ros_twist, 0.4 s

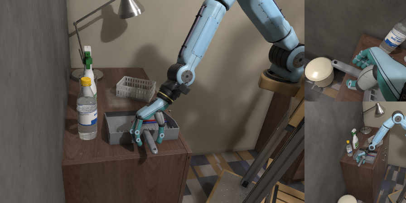R 525 566 49, -26 27 -93, 71 70 0, 48, tips 15 16 124, 21 78 126, 4 78 125, -12 79 122, -28 81 109. Camera 223 1135 532, 42 -78 -47, -86 -51 9

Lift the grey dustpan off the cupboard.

twist: {linear: {x: -0.001, y: 0.000, z: 0.000}, angular: {x: 0.00, y: 0.00, z: 0.00}}
gripper: {position: 0.034}
thumb: {thumb_x: 0.000, thumb_y: 0.012, thumb_z: 0.000}
index: {index_x: 0.000, index_y: -0.019, index_z: 0.000}
middle: {middle_x: 0.000, middle_y: -0.017, middle_z: 0.000}
ring: {ring_x: 0.000, ring_y: -0.016, ring_z: 0.000}
little: {little_x: 0.000, little_y: -0.013, little_z: 0.000}
